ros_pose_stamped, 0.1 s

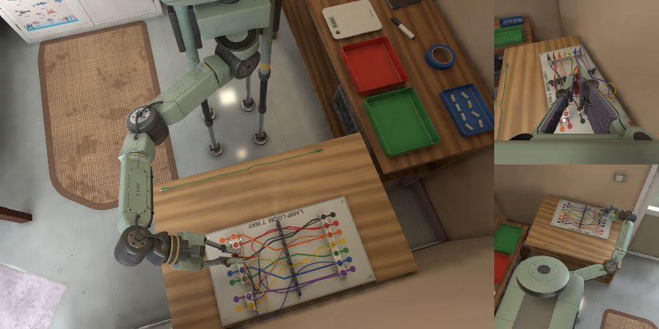R 816 -164 236, 29 81 -51, 94 -34 -1, 8. Base. Camera 851 -136 1038, -31 8 -95, 26 96 0
pose: {position: {x: 0.8160, y: -0.1642, z: 0.2358}, orientation: {x: -0.712, y: -0.500, z: -0.401, w: 0.286}}
gripper: {position: 0.0075}
base: {forward: 0.0000, left: 0.0000, turn_left: 0.000}

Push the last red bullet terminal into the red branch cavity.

pose: {position: {x: 0.8444, y: -0.1381, z: 0.2129}, orientation: {x: -0.710, y: -0.496, z: -0.410, w: 0.286}}
gripper: {position: 0.0000}
